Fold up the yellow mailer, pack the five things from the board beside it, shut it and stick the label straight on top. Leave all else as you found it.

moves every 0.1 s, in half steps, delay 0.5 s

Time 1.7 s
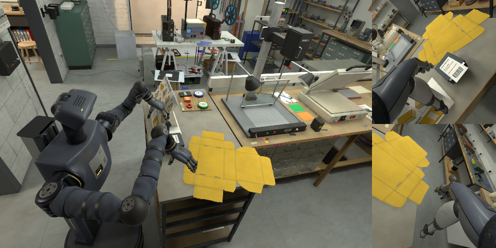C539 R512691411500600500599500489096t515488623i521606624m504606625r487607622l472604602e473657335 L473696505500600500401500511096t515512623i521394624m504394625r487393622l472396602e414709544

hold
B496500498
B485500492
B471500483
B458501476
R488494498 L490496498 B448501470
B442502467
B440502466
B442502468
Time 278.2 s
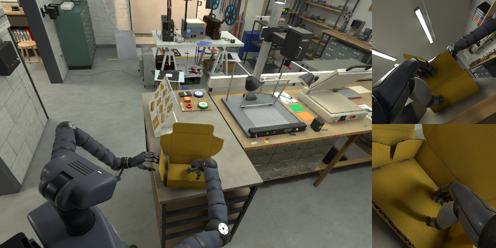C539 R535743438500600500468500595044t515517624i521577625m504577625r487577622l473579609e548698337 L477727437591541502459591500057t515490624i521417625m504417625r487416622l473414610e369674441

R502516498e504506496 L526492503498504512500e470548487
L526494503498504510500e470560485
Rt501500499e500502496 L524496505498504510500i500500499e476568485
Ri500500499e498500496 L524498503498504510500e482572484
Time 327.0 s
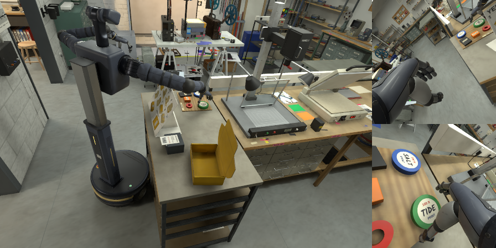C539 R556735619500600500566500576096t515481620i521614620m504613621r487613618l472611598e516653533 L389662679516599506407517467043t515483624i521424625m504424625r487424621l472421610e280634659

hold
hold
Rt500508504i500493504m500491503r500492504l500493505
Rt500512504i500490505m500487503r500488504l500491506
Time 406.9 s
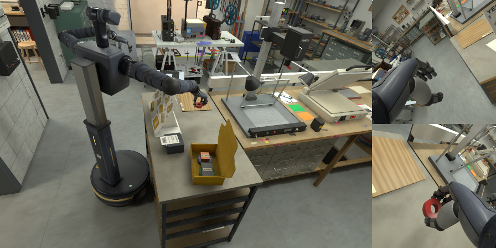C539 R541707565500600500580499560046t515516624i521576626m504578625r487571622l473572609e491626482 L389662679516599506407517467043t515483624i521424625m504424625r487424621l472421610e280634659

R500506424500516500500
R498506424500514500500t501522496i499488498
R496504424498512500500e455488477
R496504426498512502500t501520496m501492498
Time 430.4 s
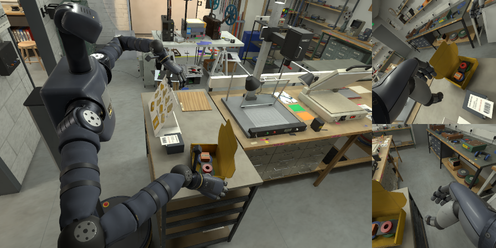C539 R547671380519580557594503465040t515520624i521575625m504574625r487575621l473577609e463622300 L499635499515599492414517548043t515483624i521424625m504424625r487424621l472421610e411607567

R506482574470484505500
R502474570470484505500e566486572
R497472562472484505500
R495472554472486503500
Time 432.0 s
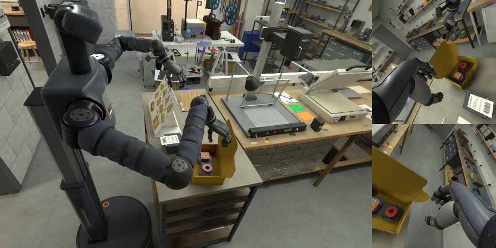C539 R550659423500600500600500495040t515520624i521575625m504574625r487575621l473577609e505620345 L499635499515599492414517548043t515483624i521424625m504424625r487424621l472421610e411607567

R510498514i500499500l500499500 L532512505496490504500t500499500
R521498522500498500500 L548520509494484504500l500501500
R525498527 L560524513494480506500i500499501m500499501r500501500
R527500531498498502500 L566528514492476508500t501495499i500502500m500501500
R527498533500496502500t500501500i500499500r500499500 L570532516490474508500t500499500i500502500m500502500l500501500
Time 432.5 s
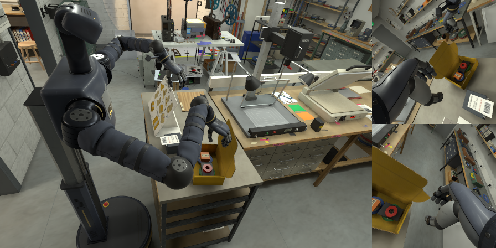C539 R551659423500600500600500496040t515520624i521575625m504574625r487575621l473577609e505620346 L500635500515599491413517546043t515483624i521424625m504424625r487424621l472421610e413607567

R527496535500496502500m500499500e511488536 L576534516490472506500t500494499i500503499e554506485
R525496535 L578534516492472506500t500501500i500501500r500501500l500501500
R527496535500498502500 L578532516492472506500t500496500i500502500
R529498535t500501500i500499500r500499500l500499500 L578534516492472508500t500502500i500499500r500502500l500501500
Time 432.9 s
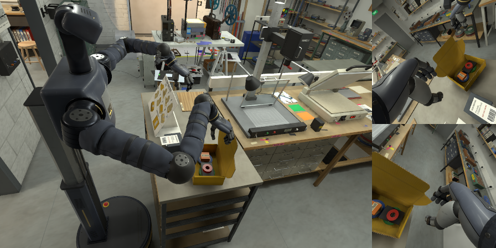C539 R555658429499600500600501497040t515519624i521574625m504574625r487575621l473577609e508620352 L512640502511599488406514532042t515481624i521424625m504424625r487424621l472422610e422609565

R529496537500496500500i501500500 L578532516492474508500t500497500i500501500m500501500
R529496537500496500500i500501500 L576532516492474506500t500502500i501499500m500499500l500502500
R527496535i500501500 L576530514490472506500t500496500i500502500m500501500
R525496535502498502500i500499500m500499500 L576532514490472506500t500502500i500501500m500502500e559508465
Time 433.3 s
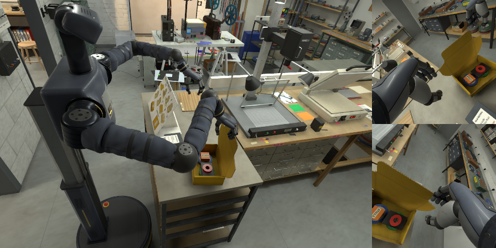C539 R561658436497600499600503499038t515520624i521573625m504574625r488574621l473576609e510618361 L529647505508598483401510512037t515478624i520427625m504426625r487425621l472423609e434611562

R527496535i500499500 L576536512490480506500t500496500i500502500m500501500
R529496533500498502500t500501500m500500501l500499500 L574540510488488504500t500502500i500500501m500501500
R529498531500496500500t500501500m500499500 L566550508484498504500
R527500529500496500500t499500500 L560556505480506502500
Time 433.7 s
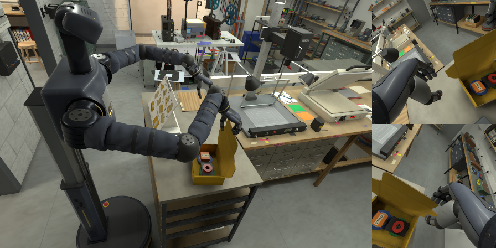C539 R567657444496600499600504501038t515521624i521573625m504573625r488573621l473576609e511617371 L545655509506597478400504491036t515477624i521427625m504425625r487427621l472425609e447614556

R525506525t500499500 L556554505480510502500
R520510520 L552550505482510502500
R518512510500500500500 L544540503486506500500
R514512504m500501500 L532530499490504500500
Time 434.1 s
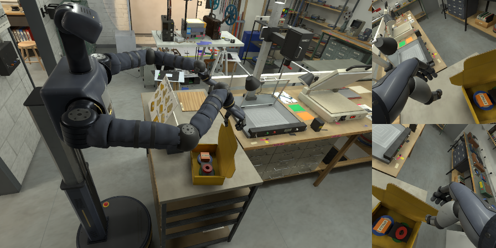C539 R574656452494600500600506503036t515521624i521573625m504573626r488573621l473575609e511615381 L561664511503595469402497482034t515477624i521428626m504427625r487427621l472425609e459618547

R506506500t500501500 L516512498
hold
R498498500 L498498502
hold
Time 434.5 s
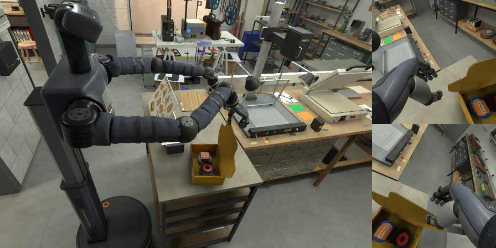C539 R578659456493600499600507504037t515521624i521573625m504572625r488573621l473575609e510615389 L572675511498590456401492489035t515478624i521428626m504427625r487427621l472425609e469626535

L500500500
hold
hold
R500500498 L500500498
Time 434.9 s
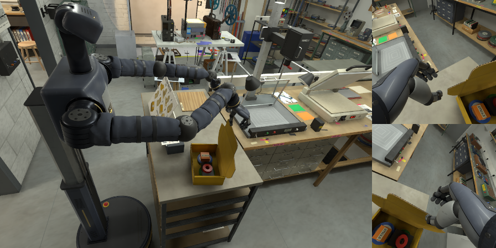C539 R579659456493600499600507504036t515521624i521573625m504573625r488573621l473575609e510615390 L574676511498589454401492490035t515478624i521428626m504427625r487427621l472425609e471627531

L500500498
hold
R500500500
hold
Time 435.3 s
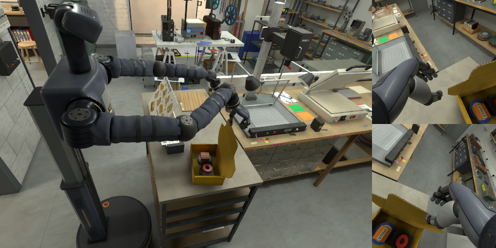C539 R579659456494600499600506504036t515521624i521573625m504573625r488573621l473575609e510615390 L574676511498589454401492490035t515478624i521428626m504427625r487427621l472425609e471627531

hold
R498506500
R496514500500500502500
R494524500
R494532502500500502500t500501500r500499500l500499500
R496536500500500502500i500499500m500499500
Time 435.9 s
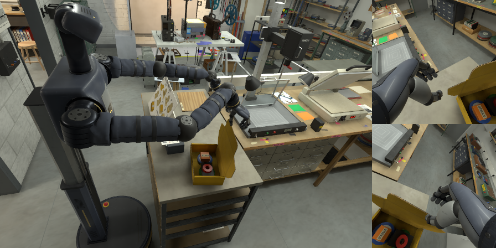C539 R579660456494600499600506504036t515521624i521573625m504573625r488573621l473575609e510615390 L574676511498589454401492490035t515478624i521428626m504427625r487427621l472425609e472627531

R496536500500500502500t500502500i500497500m500497500r500497500l500498500
R494536500500500502500t500507499i500496500m500498500r500498500
R494534500t500502500i500498500m500498500r500498500l500498500e498510498
R496526500t500506499i500497500m500498500
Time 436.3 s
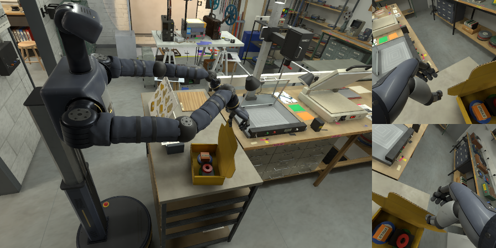C539 R578664456492600499600508504036t515522624i521573625m504573625r488573621l473575609e509618390 L574676511498589454401492490035t515478624i521428626m504427625r487427621l472425609e472627531

R498520500t500498500i500501500m500499500
R498512500i500501500
Ri500501500
hold
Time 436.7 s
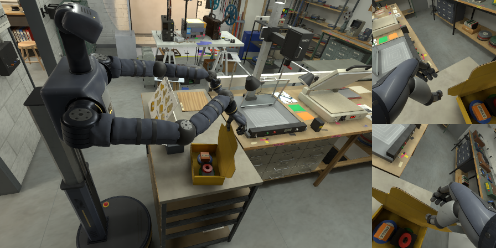C539 R578671457491600499600509504029t515526624i521569625m504571625r488571621l473573609e509621390 L574676511498589454401492490035t515478624i521428626m504427625r487427621l472425609e472627531

hold
hold
hold
R498498500
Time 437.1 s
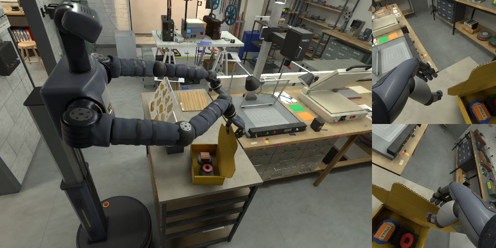C539 R577675457491600499600509504030t515524624i521569625m504569625r488570621l473572609e508623390 L574676511498589454401492490035t515478624i521428626m504427625r487427621l472425609e472627531

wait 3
Rt500504500i500495500m500495500r500495500l500495500
hold
Ri500495500m500495500r500495500l500495500
Rt500503500i500495500m500495500r500495500l500496500
Rt500503500i500495500m500495500r500495500l500496500
Rt500503500i500495500m500495500r500495500l500496500
Rt500503500i500494500m500495500r500495500l500496500
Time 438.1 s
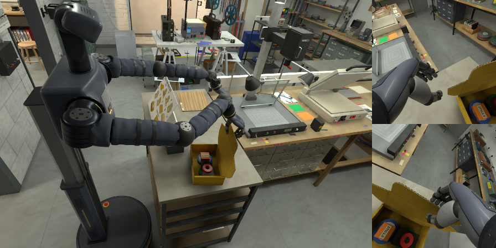C539 R577675457491600499600509504026t515526624i521567625m504567625r488567621l473569609e508623390 L574676511498589454401492490035t515478624i521428626m504427625r487427621l472425609e472627531

Rt500504500i500494500m500495500r500495500l500496500
Ri500494500m500495500r500495500l500496500
Rt499504501i500494500m500495500r500495500l500496500
Rt499504501m500495500r500495500l500496500
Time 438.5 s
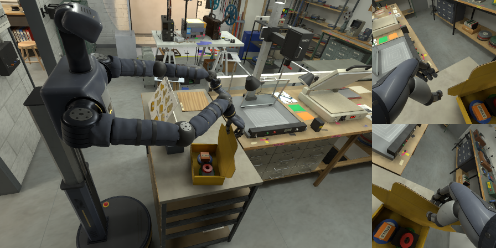C539 R577675457491600499600509504015t515530624i521560626m504560625r488561621l473564609e508623390 L574676511498589454401492490035t515478624i521428626m504427625r487427621l472425609e472627531

Rt500505500l500496500
Rt500503499i500497499m500499499r500497500l500494500
Rt502518493i499489496m500496497r500495500l500493500
Rt504532485i498482492m501492495r501496498
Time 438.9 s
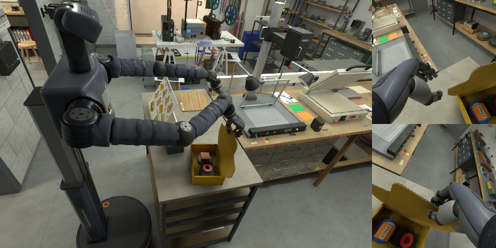C539 R577675457491600499600509504005t516534624i521554626m504554625r488555622l473559609e508623390 L574676511498589454401492490035t515478624i521428626m504427625r487427621l472425609e472627531

Rt506541477i497477488m501489494r501493497
Rl501498499
hold
Rr502493497
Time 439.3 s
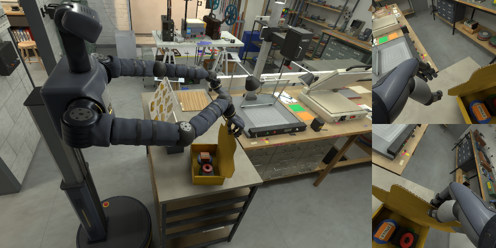C539 R577675457491600499600509504000t515536625i521551626m504551625r487551622l473553609e508623390 L574676511498589454401492490035t515478624i521428626m504427625r487427621l472425609e472627531

R498498500500502498500
R496496500500502492500
R494496500500502486500
R490496500502500482500
R488496500501500478500
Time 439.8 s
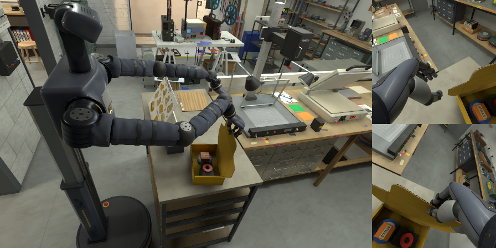C539 R577675457491600499599509505000t515538624i521549625m504550624r487550622l473550609e508623390 L574676511498589454401492490035t515478624i521428626m504427625r487427621l472425609e472627531

R488498500501502476500
R486498500501502474500
R486500500501502472500
R488502500501502472500
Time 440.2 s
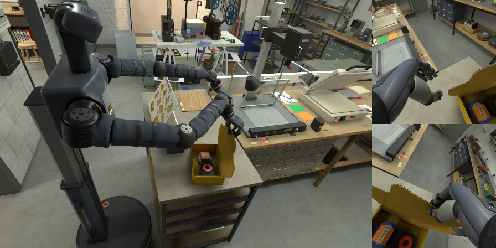C539 R576675457500600500600500505000t515538624i521549625m504550625r488550622l472550609e509624386 L575676511498589454401492490035t515478624i521428626m504427625r487427621l472425609e472627531

R488502500501502474500m501491495r501492496
R486504500501502474500e498510488
R486506500501502472500
R488508500501502472500l502495498
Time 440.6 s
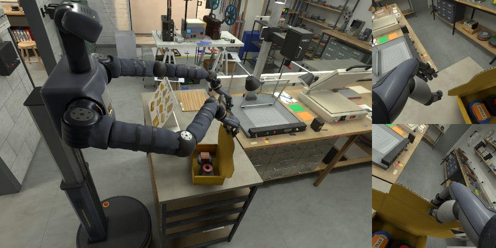C539 R574674457519598501598481505000t515538624i521549625m504550625r488550622l472551610e509627380 L574676511498589454401492490035t515478624i521428626m504427625r487427621l472425609e472627531

R490510500501502474500
R490512500501502474500
R490514500501504472500
R492516500501504472500i497478489r502491495l503494498e494520508
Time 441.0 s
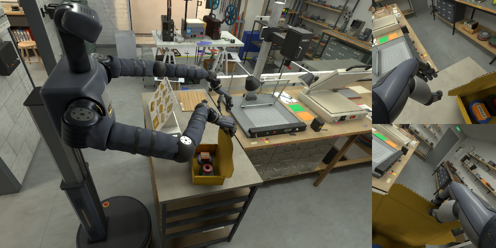C539 R572675456538592502592462505000t515538624i521549625m506550625r487550622l472552610e508629376 L574676511498589454401492490035t515478624i521428626m504427625r487427621l472425609e472627531

R494518500501504472500
R494518500501502472500
R494520500503502472500
R494520500503502472500
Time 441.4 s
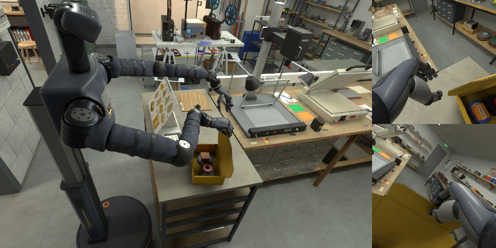C539 R570675456558582503581442504000t515538624i521549625m506550625r487550622l472553610e507633376 L574676510498589454401493490035t515478624i521428626m504427625r487427621l472425609e472627531

R494520500501504472500
R496522502501504474500
R498520502501502476500e489520522
R498518502502502480500
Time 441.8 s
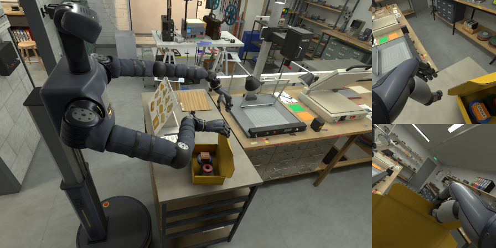C539 R569677456571570504570428504000t515538624i522549625m506550625r487550622l473552610e506637376 L574676511498589454401493490035t515478624i521428626m504427625r487427621l472425609e472627531

R498514502502502484500
R500512502502502490500
Rt506539478i497479489m499491496r503490495
hold
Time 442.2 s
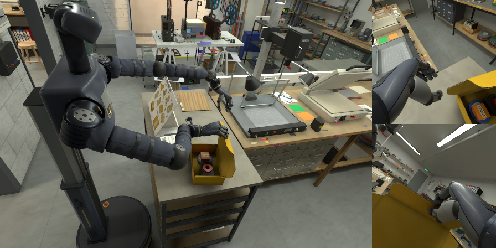C539 R567679456585553504553415503000t515538624i522549625m506550625r487550622l473552610e504642380 L574676511498589454401493490035t515478624i521428626m504427625r487427621l472425609e472627531

hold
R494516500502500498500t503521492i499489496m500496498r500495497l501497499
R488526500502500496500t500500501i501500500m501500500r499500500l500499500
R488532500502502494500t500498500i500501500m501501500r499501500l500502500
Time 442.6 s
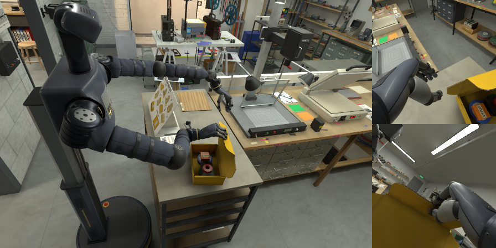C539 R567679456588548504548412503000t515538624i521549625m505550625r488550622l473552610e503644381 L574676511498589454401493490035t515478624i521428626m504427625r487427621l472425609e472627531

R492534502500502494500t500501500i499499500m500499500r500499500l500501500
R496536502500500496500t500500499i499500500m500500499r500501500l500502500
R496534500500500496500t500501499r500500499
R496534500500502496500t500492499i500511500m500509499r500509500l500512500
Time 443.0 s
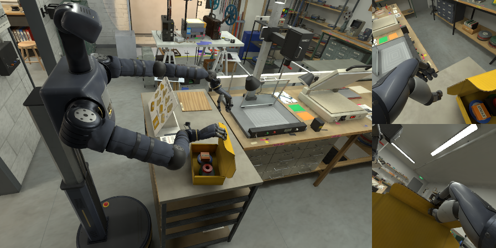C539 R566681456589546505546411503000t515537625i522550626m506551626r488551622l473551610e502645381 L574676510498589454401493490035t515478624i521428626m504427625r487427621l472425609e472627531

R496532500500502494500t500495499m499506499r500509499l500508500
R498534500500500494500t500489500i500516496m499513499r501513499l500509500
R500534500500500496500t500486501i499522495m498516498r500521497l499516499e486514520
R502530498498502496500t500490500i499521495m498517497r501518497
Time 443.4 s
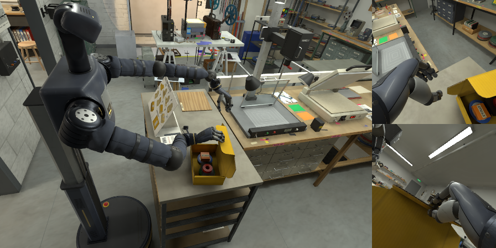C539 R564686456591541505541409502003t515536624i521553626m506553626r487553622l473553610e499650384 L574676511498589454401493490035t515478624i521428626m504427625r487427621l472425609e472627531

R504522498498502496500t500495500i499510500m498512498r501514498l500509499
Ri500496503l500503500
R504508498500500500500i500491503m499499500r501504500
Ri501490502m500496501r499494502
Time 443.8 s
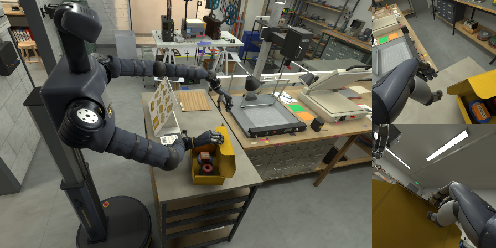C539 R563692456593536505536407501033t515524624i521572623m505571625r487570621l473567610e496653387 L574676511498589454401493490035t515478624i521428626m504427625r487427621l472425609e472627531

Ri501490501m501493502r499491502
Ri500489500m501493502
Ri500490499m501493501r500496501
Ri500491499m500494500r500497500
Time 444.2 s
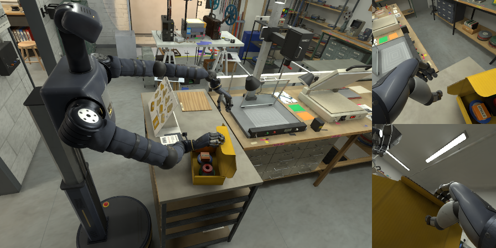C539 R564694456594534505534406502049t515519624i521582625m503583623r489584619l472578609e495655389 L574676511498589454401493490035t515478624i521428626m504427625r487427621l472425609e472627531

Ri500492499m500495500r500499500
R502506498
hold
hold
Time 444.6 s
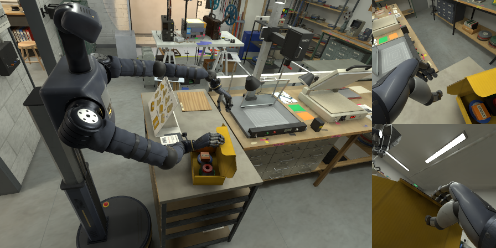C539 R564694456594533506533406501042t515519624i521576626m504576625r488576622l472577609e495655389 L574676511498589454401493490035t515478624i521428626m504427625r487427621l472425609e472627531

R502494498498502508500
R502482498498502514500i499495499m501498500 L502502498
R506470498499502522500
R508464498497502528500 L500502498
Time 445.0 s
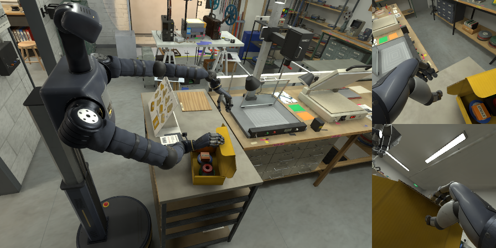C539 R563694456594533506533406501039t515519624i521573626m504574625r488575621l472577609e495655389 L574676511498589454401493490035t515478624i521428626m504427625r487427621l472425609e472627531

R512460498497502530500i500498500m500501500 L500502498
R512462498499500532500i500499500e527456469 L500504498
R500462498499500528500i500501500m499502500
R486460498498500520500i500502500 L500502498
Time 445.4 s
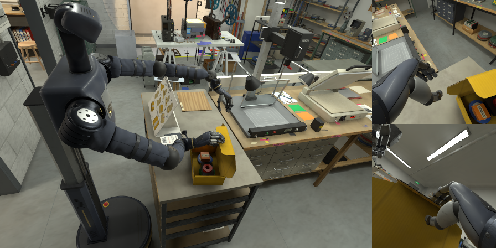C539 R563690456591542505542409502038t515519624i521571625m504572625r488575621l472577609e498651385 L574676510498589454401492490035t515478624i521428626m504427625r487427621l472425609e472627531

R470460497i500503500 L498502498
R460460495500500504500 L498502498
R466466481502498508500i500502500 L498502500
R483472462504496514500t500501500i500501500r500499500l500499500e509476448 L498502498
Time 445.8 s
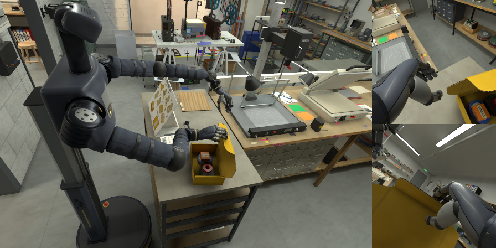C539 R564681456578562504562422503038t515519624i521571625m504574626r488575621l472577609e503643378 L574677510498589454401492490035t515478624i521428626m504427625r487427621l472425609e472627531

R501478446506494520500 L498504498
R511482436509492524500m500499500 L500504496
R512486432509492526500i500499500e494466410
R512486432509494526500i501500500l500499500 L498502496
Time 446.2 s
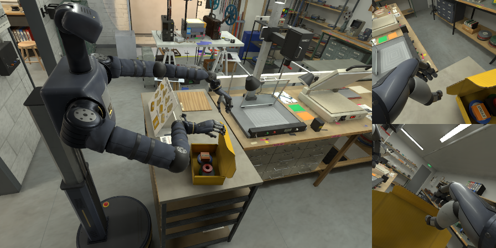C539 R557674454575566504566425503039t515519624i521573625m504574626r488575621l472577609e505640373 L574678510498589454401492490035t515478624i521428626m504427625r487427621l472425609e472627531

R514486432509494526500t501505500i500498500m500499500
R514486432509492526500t501500500i500501500r500499500e478462416 L498504500
R516490434509492526500t500504500i500498500m500498500
R519494438511494528500t500499500i500499500m501500500 L498504498
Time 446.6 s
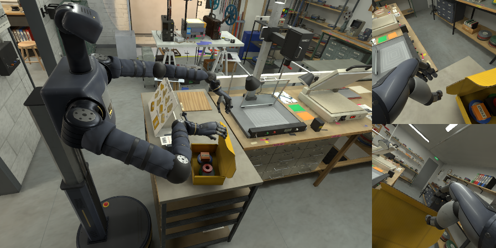C539 R558670440560579513579439503038t515520624i521573625m504573625r488574621l473576609e505633355 L574678509498589454401492490035t515478624i521428626m504427625r487427621l472425609e471628531

R527508445513496530500i500499500 L498504498
R537516455515498530500m500501500 L498504498
R541524459515500530500
R541526459515500530500e496480486 L500504500
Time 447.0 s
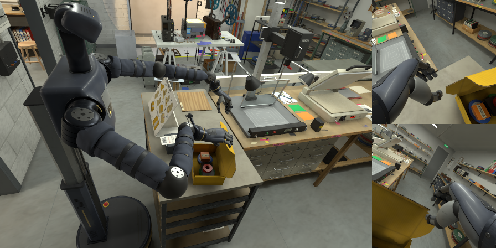C539 R561668427546587520588453504035t515522624i521573625m504572625r488573621l473575609e501625338 L574679509498589454401492490035t515478624i521428626m504427625r487427621l472425609e471628531

R539528459515500532500
R539528459515502532500 L500502498
R535524463513502528500
R529522467513500524500 L498502498
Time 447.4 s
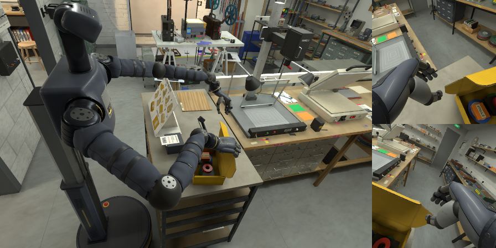C539 R567672417525592530596473502036t515522624i521572625m504573625r488573621l473575609e497622329 L573680509498589454401492490035t515478624i521428626m504427625r487427621l472425609e471628531

R525518473510500520500
R520512482508500516500 L498502500
R510506490
hold
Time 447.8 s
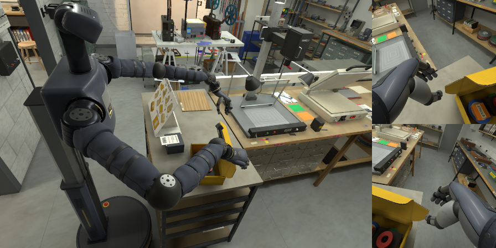C539 R575678408502591541600498500036t515522624i521572625m504573625r488573621l473575609e497618329 L574680508498589454401492490035t515478624i521428626m504427625r487427621l472425609e471629531

hold
hold
L500500500
hold
